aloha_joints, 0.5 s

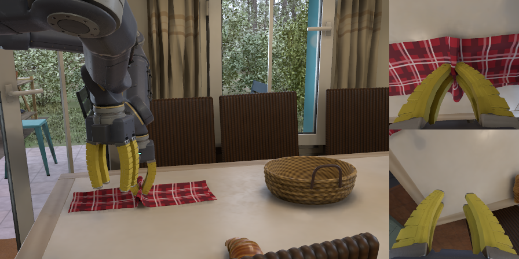R joints 95 32 -117 128 -126 81 10, 420 -130 921, 0 0 -100, 90 -43 0, 46. L joints 85 29 -125 112 -129 68 -16, 466 144 790, 0 0 -100, -100 -4 0, 2. Camera 503 -939 1225, 11 97 -22, 99 -12 -2
[1.483, 0.505, -2.180, 1.957, -2.258, 1.190, -0.274, 0.02, 1.653, 0.562, -2.041, 2.242, -2.195, 1.414, 0.171, 0.41]

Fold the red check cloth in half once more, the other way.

[1.671, 0.535, -2.111, 1.983, -2.053, 1.287, -0.433, 0.01, 1.653, 0.562, -2.041, 2.242, -2.195, 1.414, 0.171, 0.40]
